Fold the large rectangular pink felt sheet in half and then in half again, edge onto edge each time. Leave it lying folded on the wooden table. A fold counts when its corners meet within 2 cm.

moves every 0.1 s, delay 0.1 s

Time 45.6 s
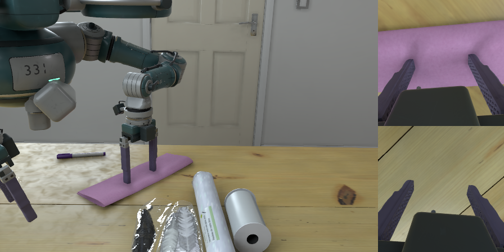C519 R425595405522595522570500429079e356540386 L472609468500600500438500422080e487549522

R500491500e500488499 L499493500e501490499
R499482500e500482500 L499484500e501481499
R500474500e500477500 L500475500e501474500
R500473500e500475500 L501472500e500474500
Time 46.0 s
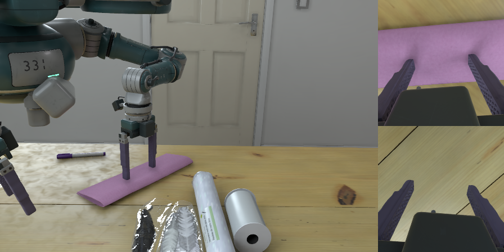C519 R425590405522595522570500429079e356536386 L471605468500600500438500422080e488546521

R500473500e501475500 L500473500e500474500
R500476500e500475500 L500475500e500475500
R500481500e500477500 L500481500e499477500
R500490500e499485500 L500490500
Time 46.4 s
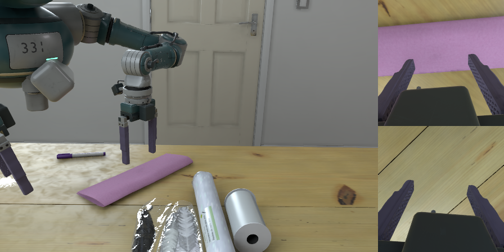C519 R425580405522595522570500429079e356526386 L471595468500600500438501422080e488536521

R500497500
hold
hold
hold
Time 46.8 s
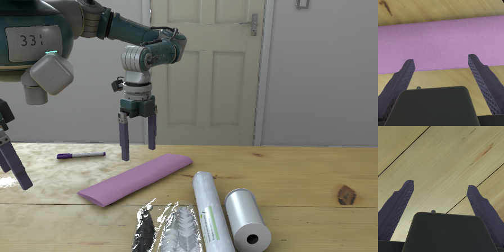C519 R425579405522595522570500429079e356523386 L471594468500600500438500422080e488532521

hold
L492501490501500500460
L484502479501500499460
L475504467502500499460
L470506462502500498500
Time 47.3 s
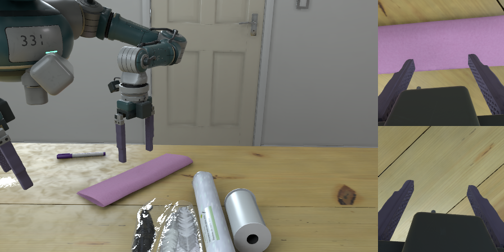C519 R425579405522595522570500429079e356523386 L469594465501600501438501422080e487534516

L467507459502500498460
L468508461501500498463
L472508465501500499500
L476508469501500499500
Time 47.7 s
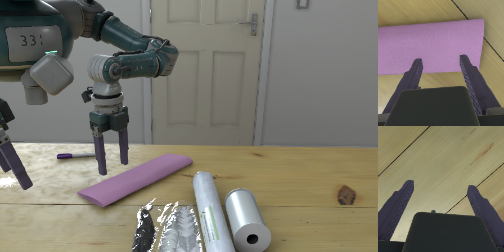C519 R425579405522595521570500429079e356523386 L457597450503600505438506422050e481538496

L480507475
L484506480500501499500
L491504488
hold
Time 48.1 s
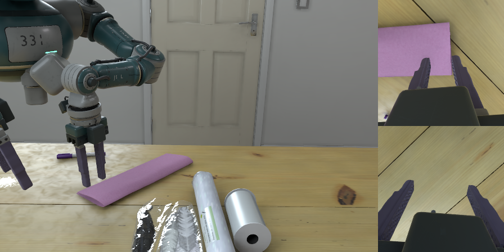C519 R425579405522595522570500429079e356523386 L449599440504600506438508422031e474540484

hold
hold
hold
hold
